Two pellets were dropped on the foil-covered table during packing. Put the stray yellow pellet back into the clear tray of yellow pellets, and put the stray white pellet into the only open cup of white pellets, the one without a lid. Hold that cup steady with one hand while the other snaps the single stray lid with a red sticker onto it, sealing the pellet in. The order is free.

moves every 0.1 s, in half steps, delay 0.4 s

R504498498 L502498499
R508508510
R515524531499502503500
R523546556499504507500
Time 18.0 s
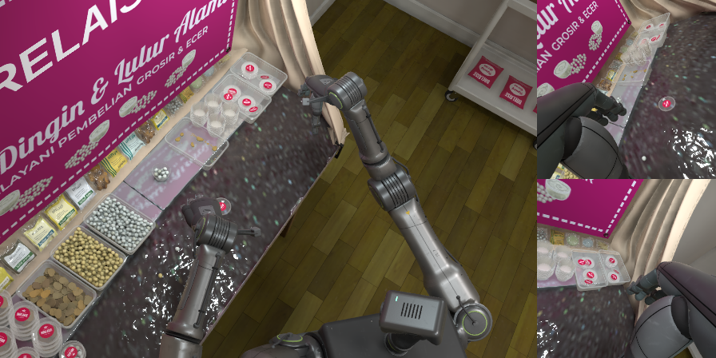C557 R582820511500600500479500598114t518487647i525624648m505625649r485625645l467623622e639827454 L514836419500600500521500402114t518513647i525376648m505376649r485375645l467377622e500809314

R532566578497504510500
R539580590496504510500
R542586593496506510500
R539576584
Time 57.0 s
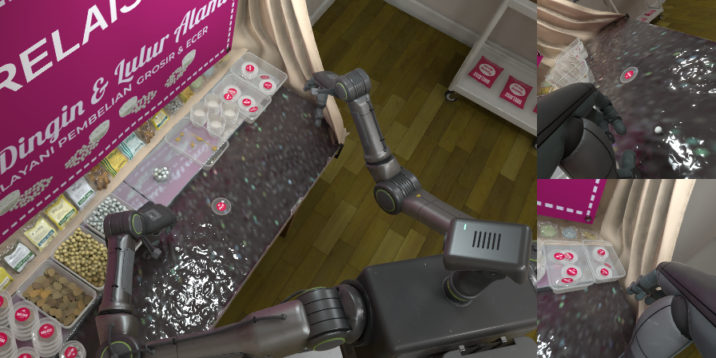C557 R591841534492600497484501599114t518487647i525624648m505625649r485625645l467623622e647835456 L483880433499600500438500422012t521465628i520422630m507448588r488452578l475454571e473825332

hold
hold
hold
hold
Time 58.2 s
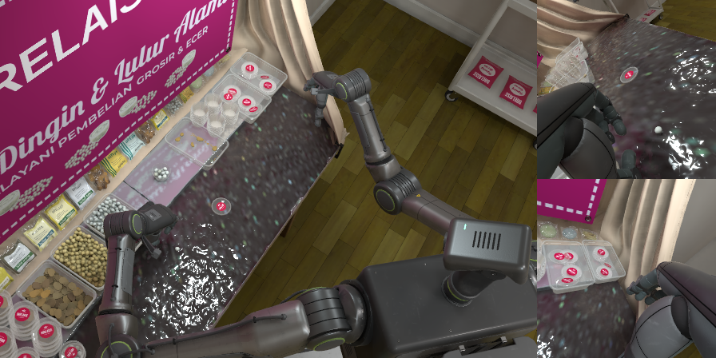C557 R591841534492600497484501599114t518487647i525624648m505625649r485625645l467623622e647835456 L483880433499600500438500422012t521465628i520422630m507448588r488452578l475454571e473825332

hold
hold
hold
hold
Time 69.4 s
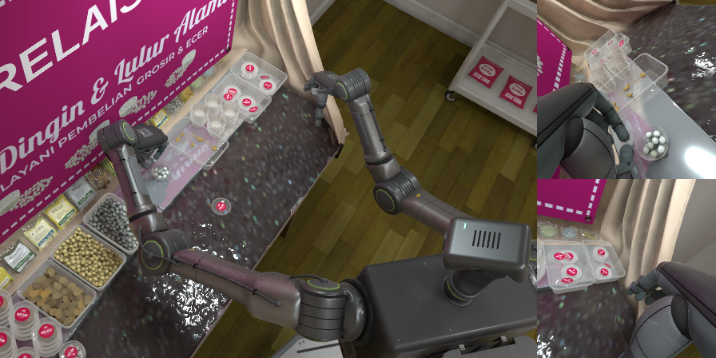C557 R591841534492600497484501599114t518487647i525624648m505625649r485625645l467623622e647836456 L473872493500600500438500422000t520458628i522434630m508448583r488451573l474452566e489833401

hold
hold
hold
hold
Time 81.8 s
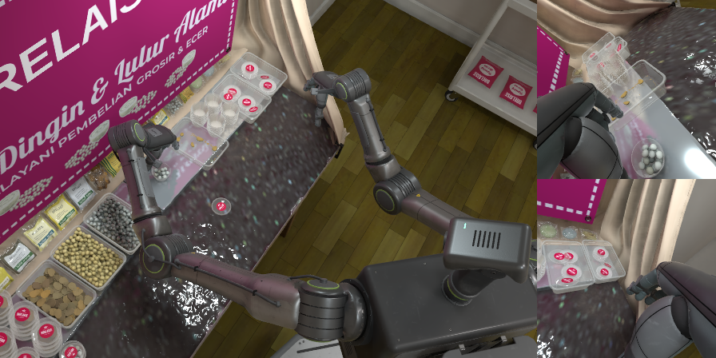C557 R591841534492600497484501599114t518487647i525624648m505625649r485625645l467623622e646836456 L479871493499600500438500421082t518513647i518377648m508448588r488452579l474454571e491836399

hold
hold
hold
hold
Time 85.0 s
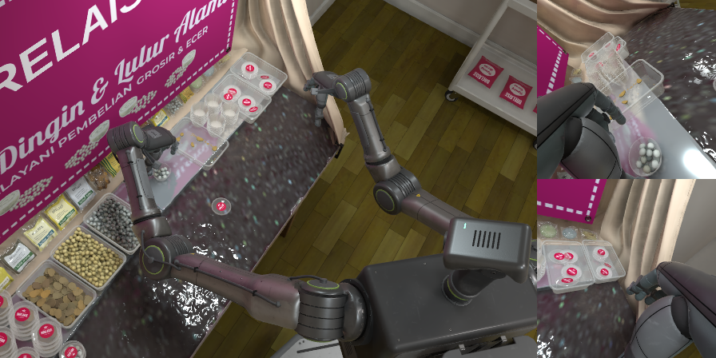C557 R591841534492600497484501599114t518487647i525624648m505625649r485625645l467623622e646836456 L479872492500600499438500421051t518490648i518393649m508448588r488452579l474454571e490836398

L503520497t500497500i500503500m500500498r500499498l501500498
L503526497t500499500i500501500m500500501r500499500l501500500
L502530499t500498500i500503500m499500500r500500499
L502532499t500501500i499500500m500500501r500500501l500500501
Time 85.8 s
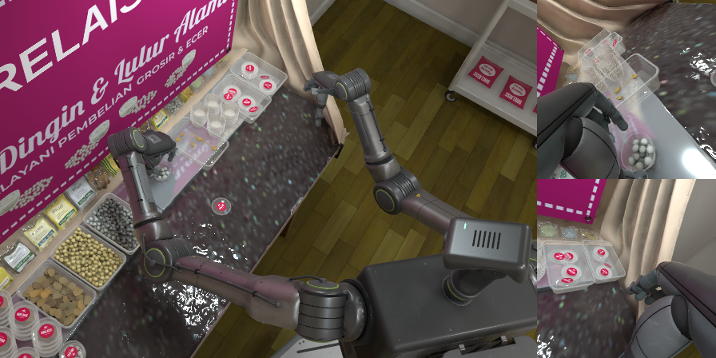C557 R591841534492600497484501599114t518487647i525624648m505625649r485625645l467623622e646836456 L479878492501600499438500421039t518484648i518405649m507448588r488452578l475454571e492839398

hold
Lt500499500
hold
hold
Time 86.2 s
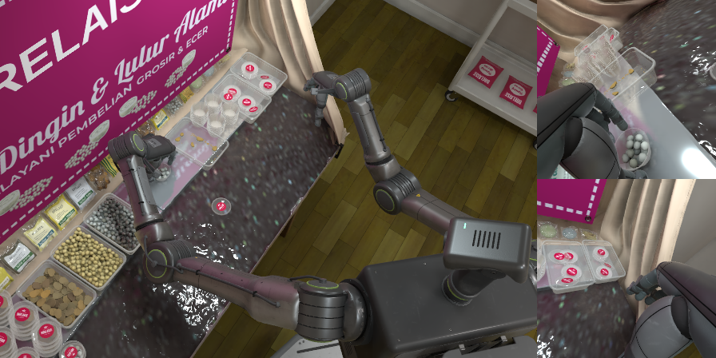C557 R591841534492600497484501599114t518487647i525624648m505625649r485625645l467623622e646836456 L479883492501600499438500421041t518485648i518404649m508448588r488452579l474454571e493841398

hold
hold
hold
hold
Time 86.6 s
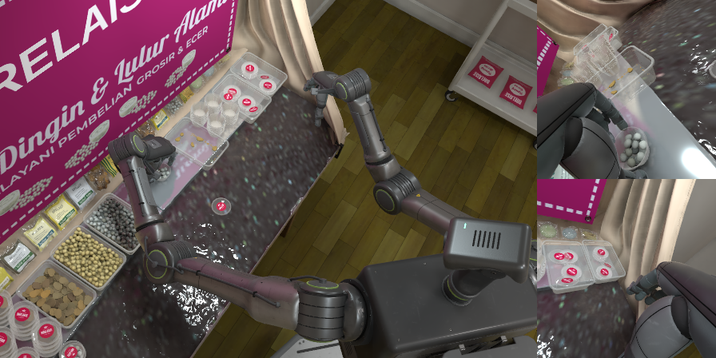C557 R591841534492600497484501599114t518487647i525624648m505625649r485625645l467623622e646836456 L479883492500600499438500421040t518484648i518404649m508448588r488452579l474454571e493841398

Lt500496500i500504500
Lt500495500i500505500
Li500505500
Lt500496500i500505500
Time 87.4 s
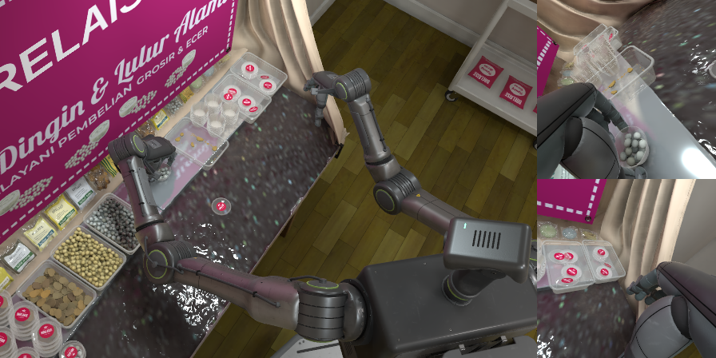C557 R591841534492600497484501599114t518487647i525624648m505625649r485625645l467623622e646836456 L479883492500600499438500421034t518480648i518408649m508448588r488452579l474454571e493841398

Lm500500497r500500497
hold
Lt500497499i500504499l500500499
Lm500500499
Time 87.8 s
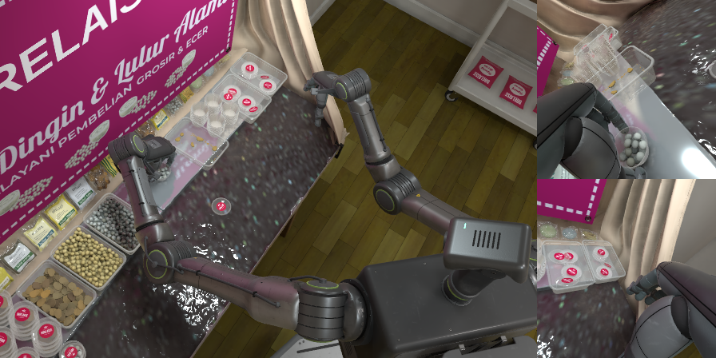C557 R591841534492600497484501599114t518487647i525624648m505625649r485625645l467623622e646836456 L479883492500600499438500421033t518480648i518410649m508448587r488452577l474453569e493841398

hold
hold
hold
hold
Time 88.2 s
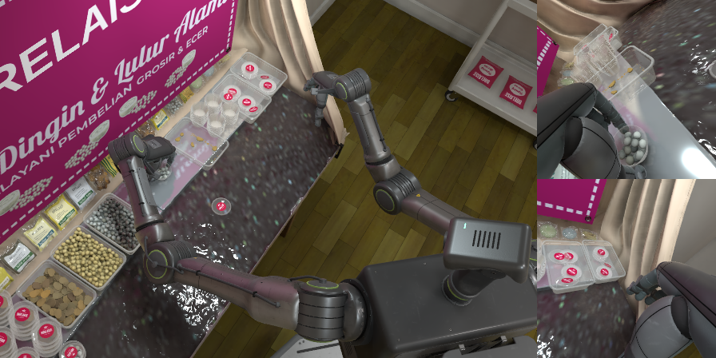C557 R591841534492600497484501599114t518487647i525624648m505625649r485625645l467623622e646836456 L479883492500600499438500421031t518479648i517411649m508448584r488452575l475453567e493841398

hold
hold
hold
hold
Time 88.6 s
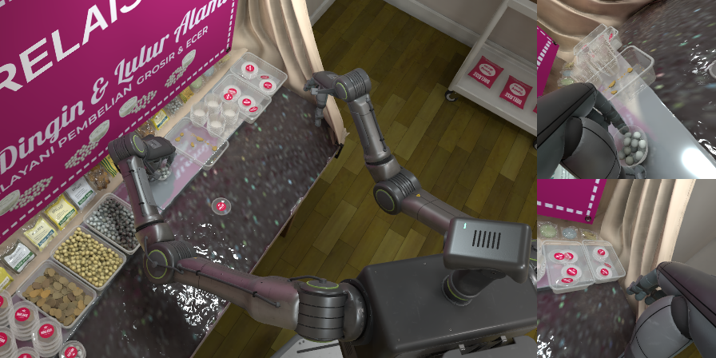C557 R591841534492600497484501599114t518487647i525624648m505625649r485625645l467623622e646836456 L479883492500600499438500421031t518479648i517412649m508448584r488452575l474453567e493841398

hold
Ri499500500m500492500r500498500
Ri496500500m500469494r500477500l501491504
Ri494500500m501440471r501439483l504458506
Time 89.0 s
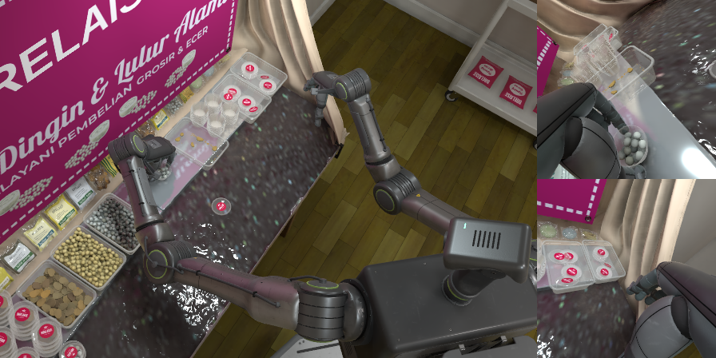C557 R591841534492600497484501599114t518487647i525624648m505625649r485625645l467623622e646836456 L479883492500600499438500421031t518479648i517412649m508448584r488452575l474453567e493841398

Ri494500499m502438446r503427448l508428483
Rm502461452r503450437l508435449
Rr502482457l504465447
Rl501495464
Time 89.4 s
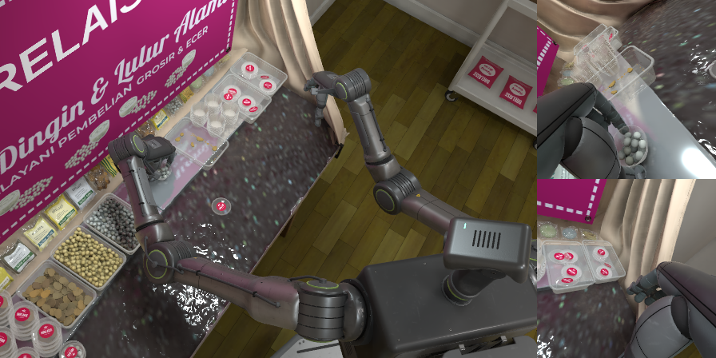C557 R591841534492600497484501599109t518487647i523624648m505604646r485611645l467618625e646836456 L479883492500600499438500421031t518479648i517412649m508448584r488452575l474453567e493841398

Rm501499493r500500497l500503490
Rr500500497l500501496
hold
Rm500500499r500500497
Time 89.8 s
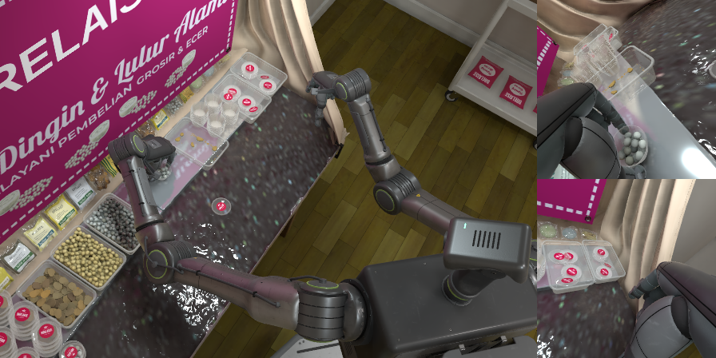C557 R591841534492600497484501599081t518487647i518619649m507552594r488547584l475544578e646836456 L479883491500600499438500421031t518479648i517412649m508448584r488452575l474453567e493841398

hold
hold
Rr500501499
hold
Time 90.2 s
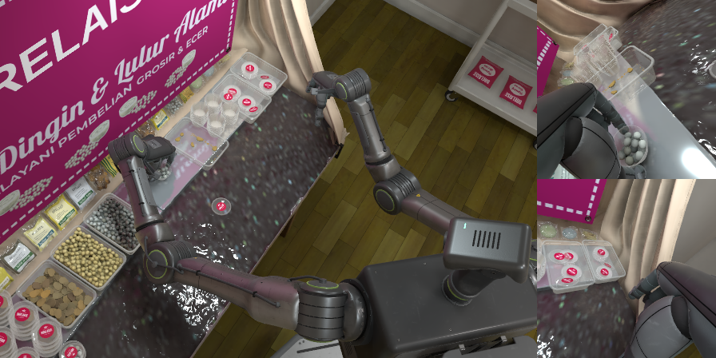C557 R591841534492600497484501599080t518487647i518619649m508552588r488547581l474546572e646836456 L479883492500600499438500421031t518479648i517412649m508448584r488452575l474453567e493841398

hold
R488518487496492510500t500507501i500498500 L504468498
R472542475489482522500t500510501i500495500 L508440499
R454570463484470535500t500512501i500492500 L527412502501502502500
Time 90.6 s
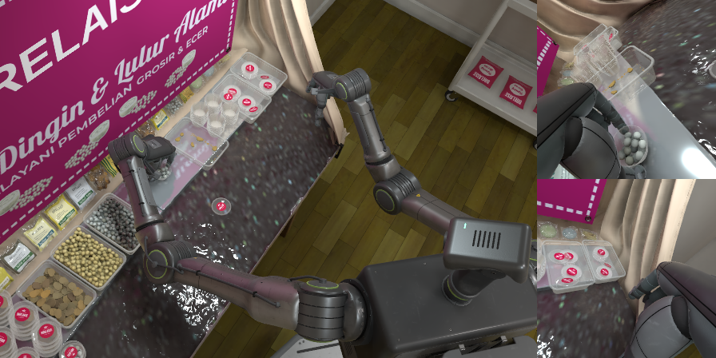C557 R591841534492600497484501599081t518487647i518619649m507552588r488548579l474546571e646836456 L479883492500600499438500421031t518479648i517412649m508448584r488452575l474453567e493841398

R442588454479462543500t500511500i500496498 L549404504500504500500
R434598449476458551500t500511500 L578408507500508500500
R429604447474456554500t500511500i500497499 L599420509500510500500
R425606444473456556500t500511500i500494500 L619438512500512500500
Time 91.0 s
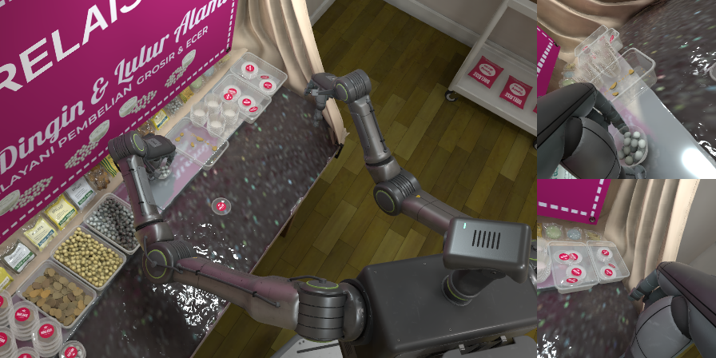C557 R588845532486599494479503598069t518495648i518611651m507552588r488548579l474546571e648839455 L480879492500600500438500421031t518479648i517412649m508448584r488452575l474453567e491839398

R426606446473456556500t500504500i500490500 L630454512500512500500
R429600449474460552500t500503500i500491500 L628472512499512498500
R435594453477464548500t500502500i500496500 L621484511499510498500
R444582458481468543500t500501500i500498500r500500499 L619498512499510498500
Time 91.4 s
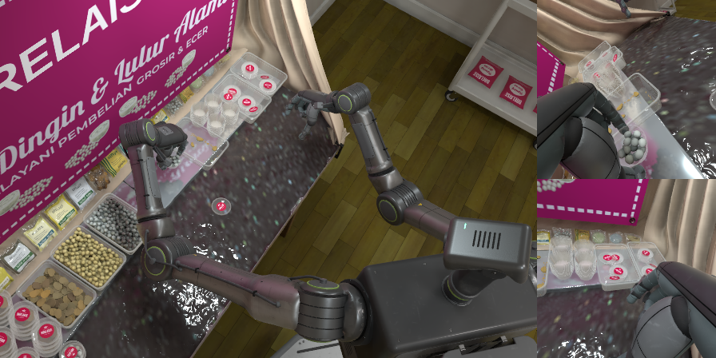C557 R577860524466591475456508589053t518508648i518607649m507552588r488548579l474546571e653848452 L491865493500600500435500424031t518479648i517412649m508448584r488452575l474453567e493839400

R453568465485474537500t500510499i500490499m500500498r500500497l501501498 L626508511502512499500
R466548475489482526500t500501500i500499500m500501500r500500499l501500500 L633522513502512499500
R483526485494492518500m500500501 L635534514502512499500
Rm500500501r500500501l500500501 L631548513500512500500
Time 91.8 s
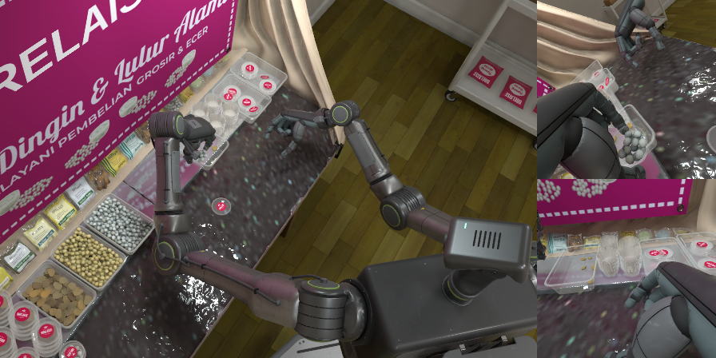C557 R564876515453575454435505575044t518513648i518598649m507552588r488548579l474546571e655849452 L511861496500600500431500428031t518479648i517412649m508448584r488452575l474453567e500844406

R500502496 L622562513500512500500
L608576510500510500500
L589592507499508498500
L567596505500506500500
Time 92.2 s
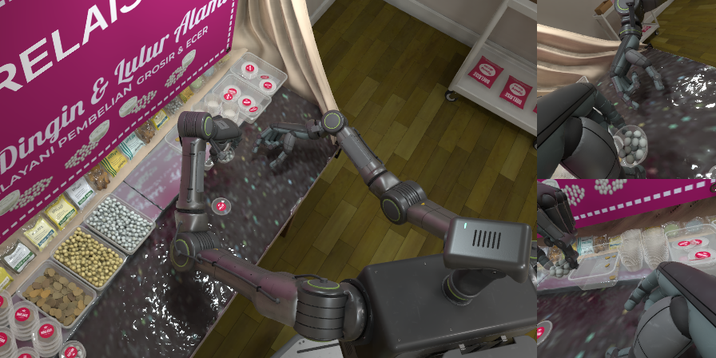C557 R559883511448565444427500568041t518516648i518596649m507552588r488548578l475546571e655846454 L531865498500600501426500432031t518479648i517412649m508448584r488452575l474453567e514853411

L542586502
L522564500
L508536499
L504514498502500499500
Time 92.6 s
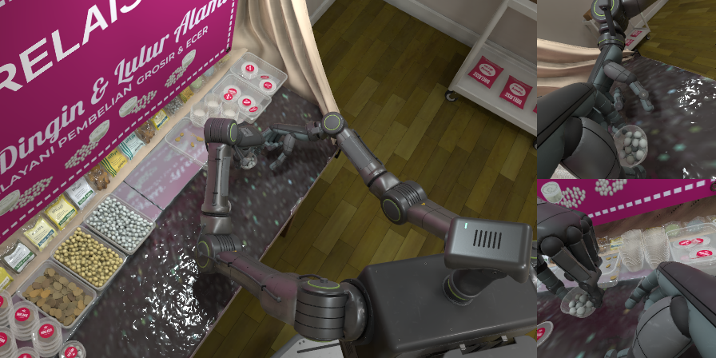C557 R559883511447564444427499568042t518515648i518597649m507552588r488548578l475546571e655846454 L547878500500600500423500436031t518479648i517412649m508448584r488452575l474453567e528862412

hold
hold
hold
hold
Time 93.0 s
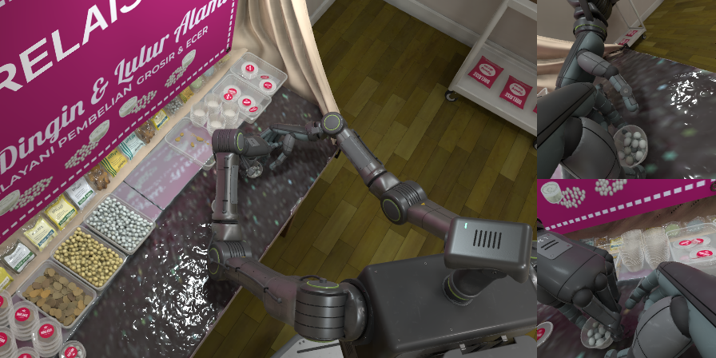C557 R559883511447564444427499568042t518515648i518597649m507552588r488548578l475547571e655846454 L550888501500600500422500437031t518479648i517412649m508448584r488452575l474453567e532866411

hold
hold
R502494495
hold
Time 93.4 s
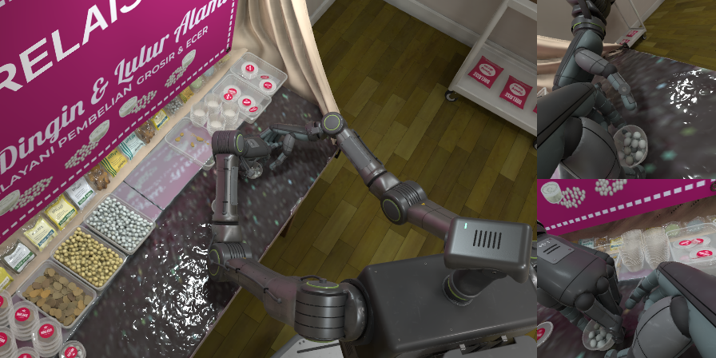C557 R559883511447564444427499568042t518515648i518597649m507552588r488548578l475547571e655846454 L550888501500600500422500437031t518479648i517412649m508448584r488452575l474453567e532866410

hold
hold
hold
hold
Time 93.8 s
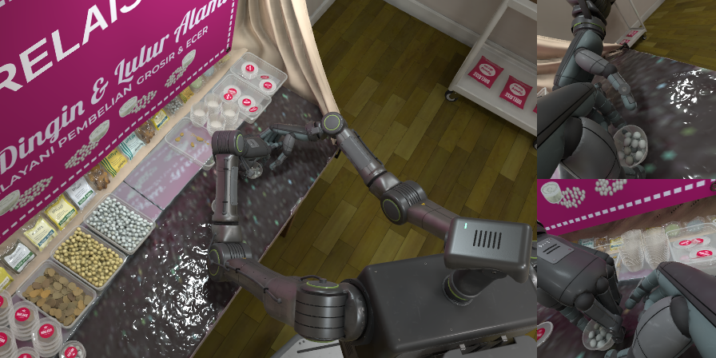C557 R559883511447564444427499568042t518515648i518597649m507552588r488548578l475547571e655846454 L550888501500600501422500437031t518479648i517412649m508448584r488452575l474453567e532866410

hold
hold
hold
hold
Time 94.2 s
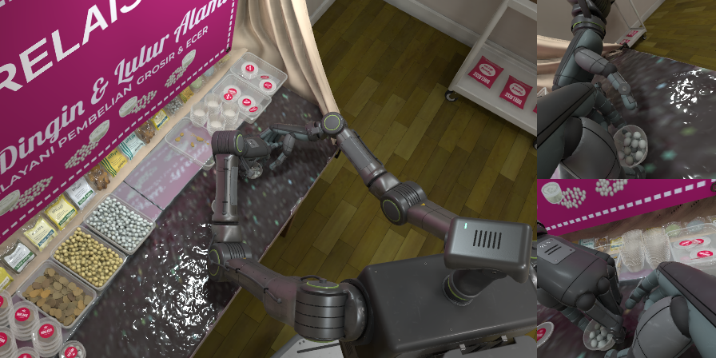C557 R559883511447564444427499568042t518515648i518597649m507552588r488548578l475547571e655847454 L550888501500600501422500437031t518479648i517412649m508448584r488452575l474453567e532866410

hold
hold
hold
hold
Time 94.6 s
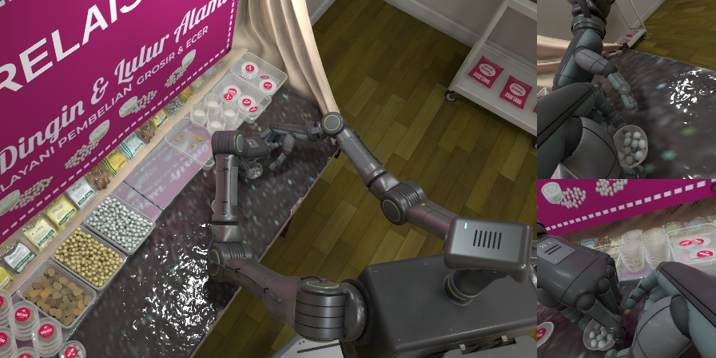C557 R559883511447564444427499568042t518515648i518597649m507552588r488548578l475547571e655847454 L550888501500600501422500437031t518479648i517412649m508448584r488452575l474453567e532866410

hold
hold
hold
hold
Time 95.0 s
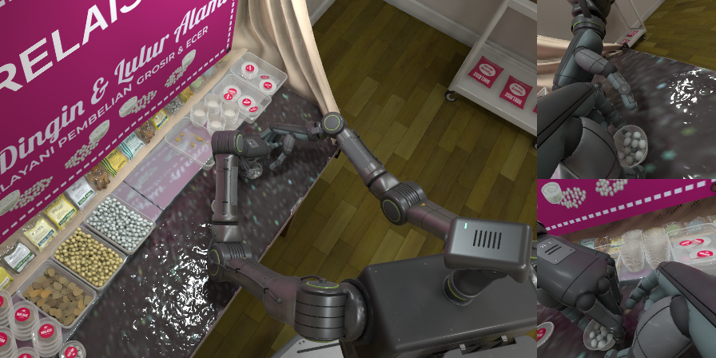C557 R559883511447564444427499568042t518515648i518597649m507552588r488548578l475547571e655847454 L550888501500600501422500437031t518479648i517412649m508448584r488452575l474453567e532866410

hold
hold
hold
hold
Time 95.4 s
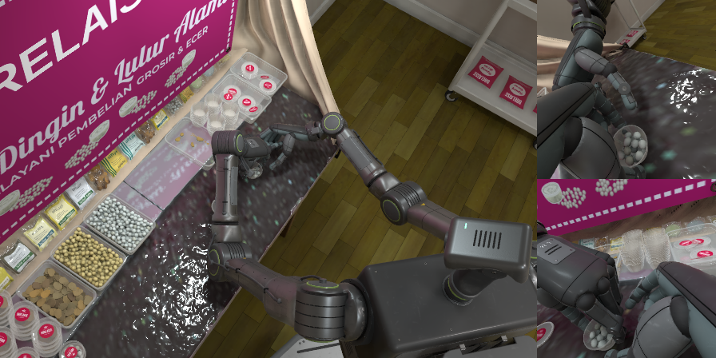C557 R559883511447564444427499568042t518515648i518597649m507552588r488548578l475547571e655847454 L550888501500600501422500437031t518479648i517412649m508448584r488452575l474453567e532866410

hold
hold
hold
hold
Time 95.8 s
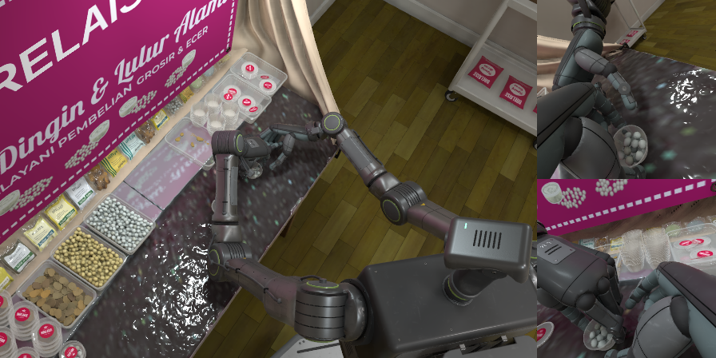C557 R559883511447564444427499568042t518515648i518597649m507552588r488548578l475547571e655847454 L550888501500600501422500437031t518479648i517412649m508448584r488452575l474453567e532866410

hold
hold
hold
hold
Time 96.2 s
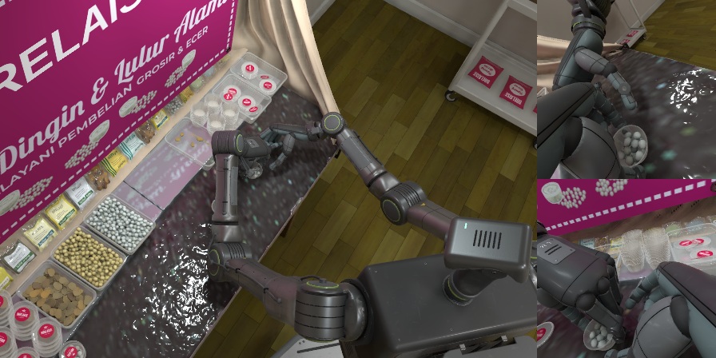C557 R559883511447564444427499568042t518515648i518597649m507552588r488548578l475547571e655847454 L550888501500600501422500437031t518479648i517412649m508448584r488452575l474453567e532866410

Lt500497500i501503500
Lt500499500i501500500m500500501l501500501
Lt500503500i500496500m500500503r500500502l500500502
Lt500506500i500493500m500500504l500501503
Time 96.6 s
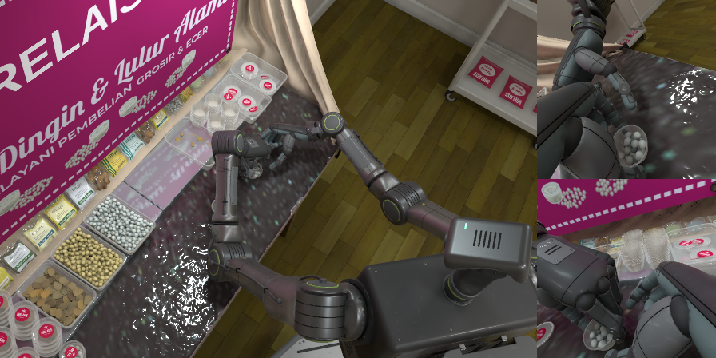C557 R559883511447564444427499568042t518515648i518597649m507552588r488548578l475547571e655847454 L550888501500600501422500437031t518479648i517412649m508448584r488452575l474453567e532866410

Li500493500m500500504r500500502l500500502
Lr500500502l500500502
Li500498500r500500502l501500501
hold
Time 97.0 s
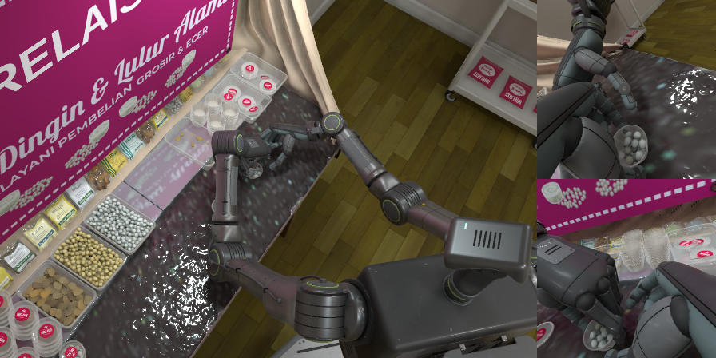C557 R559883511447564444427499568042t518515648i518597649m507552588r488548578l475547571e655847454 L550888501500600501422500437033t518480648i518409649m508448586r488452576l474453568e532866410

hold
hold
hold
hold
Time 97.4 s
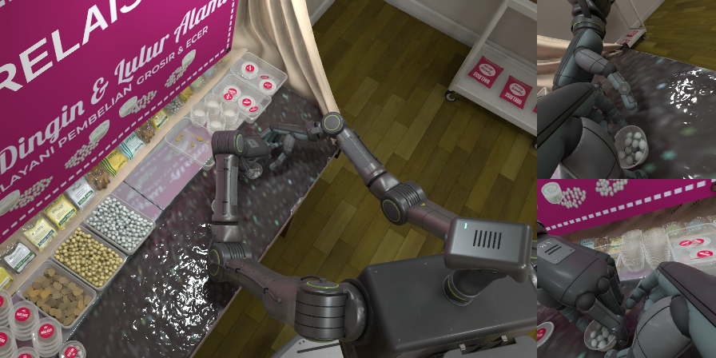C557 R559883511447564444427499568042t518515648i518597649m507552588r488548578l475547571e655846454 L550888501500600501422500437041t518485648i518404649m508448589r488452578l475453571e532866410

L502494499
L502470499
L498444496
L487430484501502502500
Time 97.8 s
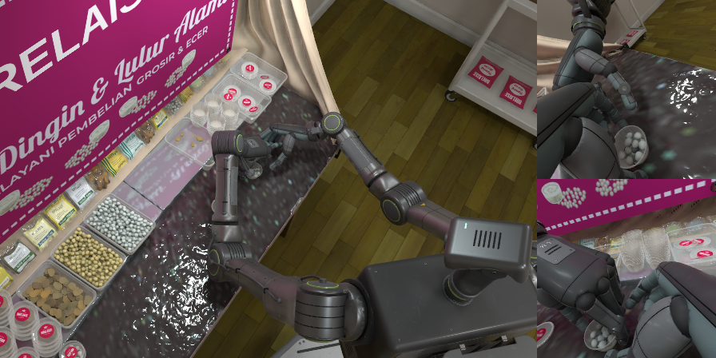C557 R559883511447564444427499568042t518515648i518597649m507552588r488548578l475547571e655846454 L550888501500600501422500437041t518485648i518404649m508448589r488452579l475453571e532866410

L469430467500504500500
L448446448500506500500
L431464431498508501500
L416484418498510501500
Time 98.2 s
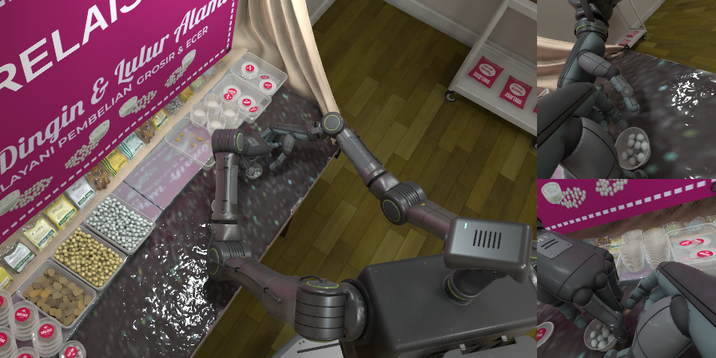C557 R559883511447564444427499568042t518515648i518597649m507552588r488548578l475547571e655846454 L550884501500600501422501437041t518485648i518404649m508448589r488452579l475453571e530864412

L409496410498512501500
L403502406497512499500
L406502407497512499500
L420502420497510499500
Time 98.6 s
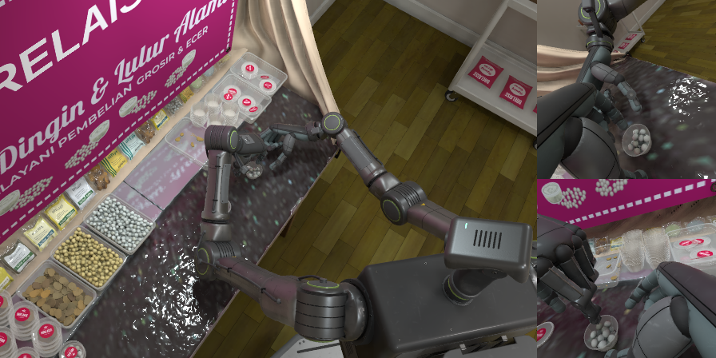C557 R558883511447564444427499568042t518515648i518597649m507552588r488548578l475547571e655847454 L542876493500600501420500440041t518485648i518404649m508448589r488452579l475453571e518861405

L441502440498508501500
L466500464
L483500481
hold
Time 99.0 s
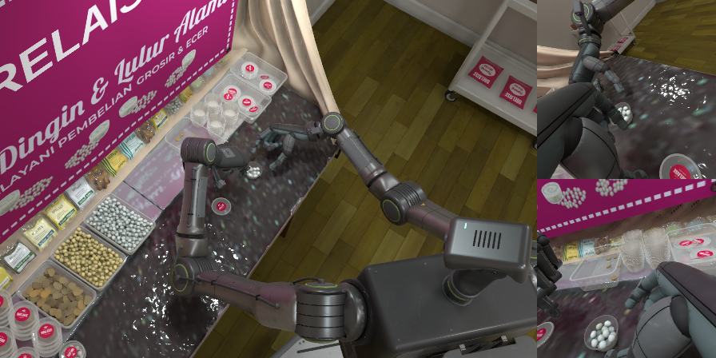C557 R558883511447564444427499568042t518515648i518597649m507552588r488548578l475547571e655847454 L527876479500600500416500445041t518485648i518404649m508448589r488452579l475453571e503858391

hold
hold
hold
hold
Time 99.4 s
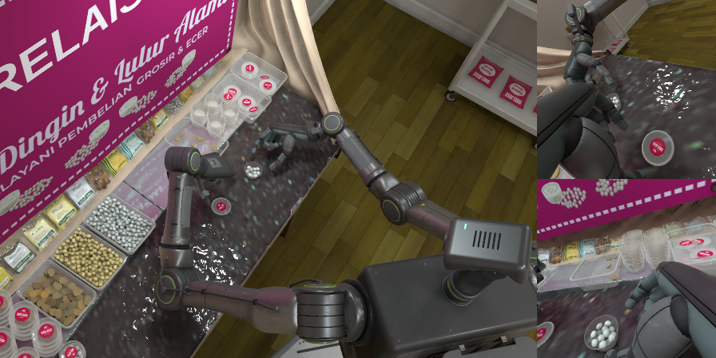C557 R559883511447564444427499568042t518515648i518597649m507552588r488548578l475547571e655846454 L521876473500600500415500447041t518485648i518404649m508448589r488452579l475453571e499857387

hold
hold
hold
hold
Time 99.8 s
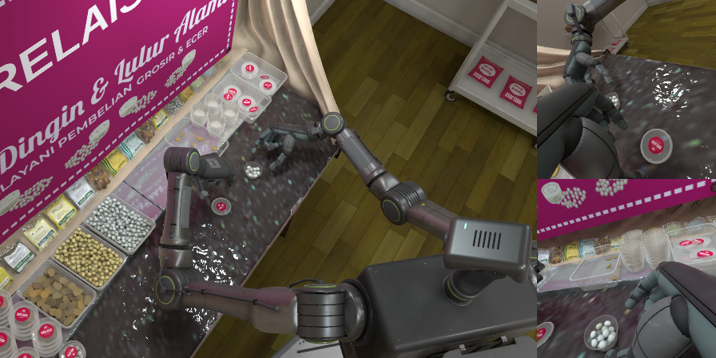C557 R559883511447564444427499568042t518515648i518597649m507552588r488548578l475547571e655846454 L521876472500600500415499447041t518485648i518404649m508448589r488452579l475453571e499857387

hold
hold
hold
hold
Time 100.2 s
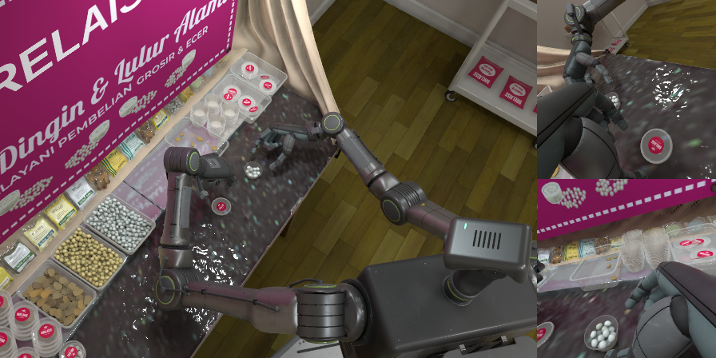C557 R558883511447564444427499568042t518515648i518597649m507552588r488548578l475547571e655846454 L521876472500600500415499447041t518485648i518404649m508448589r488452579l475453571e499857387

hold
hold
hold
hold
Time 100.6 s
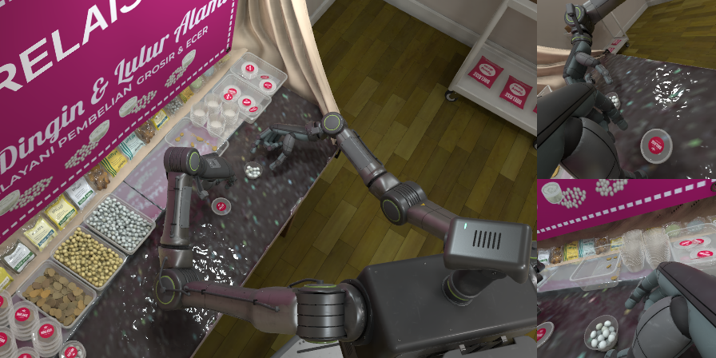C557 R558883511447564444427499568042t518515648i518597649m507552588r488548578l475547571e655846454 L521876472500600500415499447041t518485648i518404649m508448589r488452579l475453571e499857387

hold
hold
hold
R495506489 L512512493t500498500i500501500
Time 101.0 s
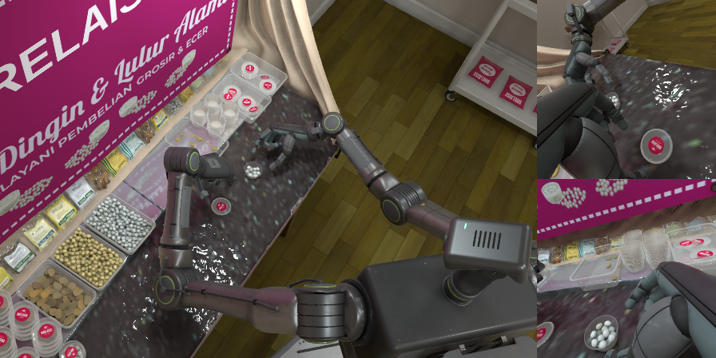C557 R558883511447564444427499568042t518515648i518597649m507552588r488548578l475547571e655846454 L521876472500600500415499447041t518485648i518404649m508448589r488452579l475453571e499857387

R487516479497500499500 L523528488t500496500i500504500
R476526469 L535550481502500499500i500503500m500500499r500500499
R471530462 L537562479t500496500i500504500m500500497r500500497l500500497
R472528464 L530560483t500498500i500502500m499500500r499500500l500501500
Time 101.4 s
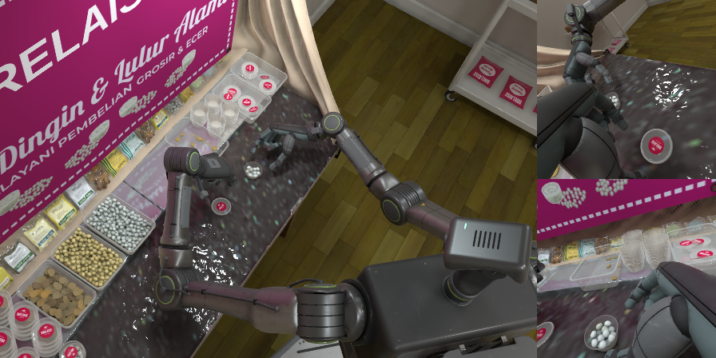C557 R558883511447564444427499568042t518515648i518597649m507552588r488548578l475547571e655847454 L521876472499600500415499447041t518485648i518404649m508448589r488452579l475453571e500857387

R479522470 L520548490t500498500i500503500m499500500r499500500l500500499
R486512482 L511530495t500500501i500501500m500500502r500500502l500500502
R495504489
Lt500501500
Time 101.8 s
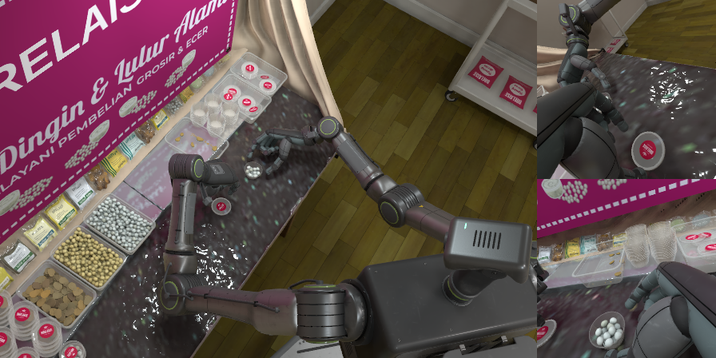C557 R555887506448564444427501568042t518515648i518597649m507552588r488548578l475547571e652848451 L526884470500600500415500447035t518480648i518408649m508448587r488452577l475453569e504863383

hold
hold
hold
hold
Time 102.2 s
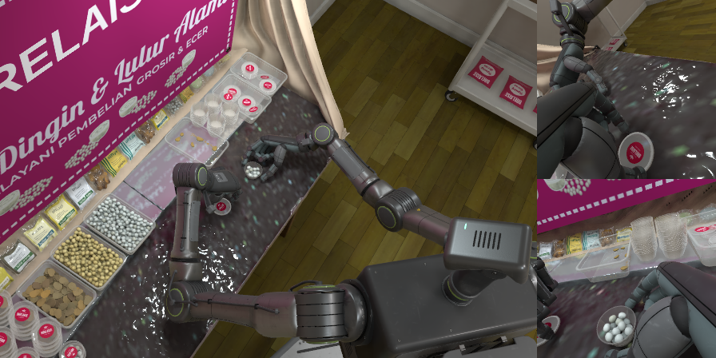C557 R552890504448564444427501568042t518515648i518597649m507552588r488548578l475547571e651849449 L527889469500600500415500447034t518480648i518409649m507449588r488452579l474454571e507866382

hold
hold
hold
hold
